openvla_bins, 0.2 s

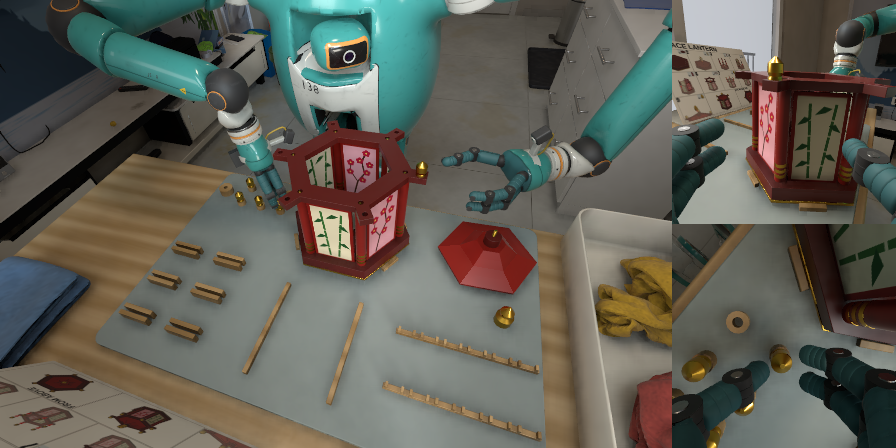R -130 -61 738, 23 69 68, 42 57 -71, 22, tips 0 -20 145, 12 20 146, -12 19 147. L 220 -77 596, -98 18 -8, -19 -72 67, 89, tips 0 54 145, 12 -53 146, -12 -53 147. Base. Camera 1340, -7 -67 -74

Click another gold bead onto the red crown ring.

128 130 132 128 128 128 44 128 128 128 128 128 128 128 128 128 128 128 128 128 128 128 181 128 128 128 128 128 128 128 128 128 128 128 128
